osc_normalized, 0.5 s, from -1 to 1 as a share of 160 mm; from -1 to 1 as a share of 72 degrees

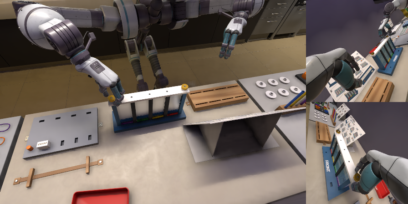R 697 -437 198, 3 0 -100, 83 56 2, 42, tips 21 27 153, 30 89 155, 5 89 154. L 681 124 244, 32 -32 -89, -62 64 -45, 31, tips 21 -32 153, 30 -83 155, 6 -84 155. Camera 1136 -459 669, -57 27 -78, 41 91 2

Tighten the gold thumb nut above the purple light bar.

[-0.009, -0.012, 0.000, 0.003, 0.002, 0.632, 0.29, 0.000, 0.000, 0.000, 0.000, 0.000, 0.000, 0.000, 0.000, 0.000, 0.000, 0.000, 0.000, 0.000, 0.000, 0.000, 0.48, 0.000, 0.000, 0.000, 0.000, 0.000, 0.000, 0.000, 0.000, 0.000]
